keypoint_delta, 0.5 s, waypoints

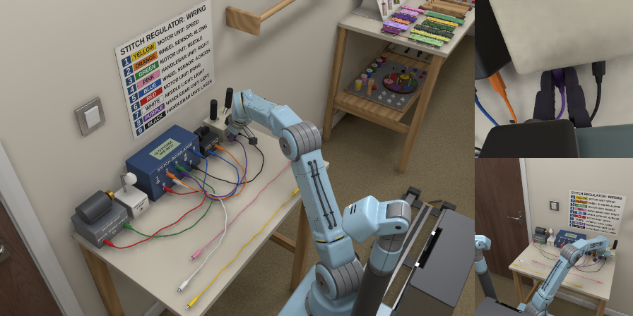R -28 1059 1274, -25 95 18, 59 0 81, 11. Base. Camera 1939, 0 67 74, 100 1 0

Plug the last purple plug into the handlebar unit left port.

R493500505508500510494500491 B500500500
